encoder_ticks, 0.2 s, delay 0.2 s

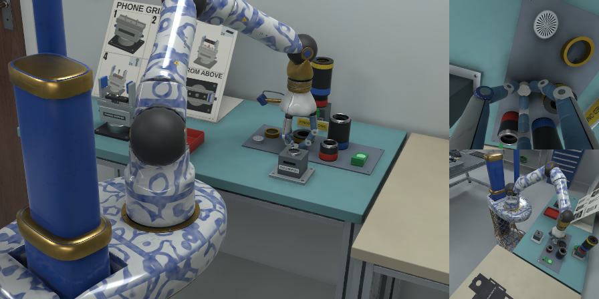R joints 137 -51 122 97 48 61 -36, 544 29 871, -1 -1 -100, 100 9 -1, 19, tips 0 -18 146, 16 9 146, -14 8 146. Torso joints 505. Base. Camera -692 -869 1619, 65 61 -45, 69 -73 2
3612,1467,3441,3155,2595,2737,1636,19,0,-18,146,16,9,146,-14,8,146,505,0,0,2048

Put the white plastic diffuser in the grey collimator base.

3590,1511,3404,3175,2564,2762,1635,4,0,-10,143,6,4,141,-4,2,141,505,0,0,2048
